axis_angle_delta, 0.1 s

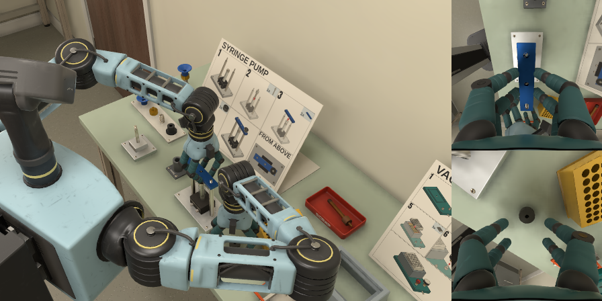R 344 -231 45, -8 -4 -100, 44 -90 0, 54, tips 19 -35 131, 19 35 131, -19 35 131, -19 -35 131. L 418 -80 149, 0 3 -100, 94 -35 -1, 18, tips 19 16 131, 19 -18 130, -19 -17 131, -19 17 131. Base. Camera -255 -612 1069, 59 40 -70, 56 -83 0

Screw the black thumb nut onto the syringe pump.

right position: 0.0 0.0 0.0; gripper: 5.4; thumb: 0.0 0.0 0.0; index: 0.0 0.0 0.0; middle: 0.0 0.0 0.0; ring: 0.0 0.0 0.0
left position: 0.1 0.0 -0.5; rotation: -0.69 -0.70 -0.17 0.1; gripper: 0.3; thumb: 0.0 -1.6 -0.6; index: 0.0 2.5 -1.2; middle: 0.0 2.6 -1.2; ring: 0.0 -2.3 -1.0
base: 0.0 0.0 0.0
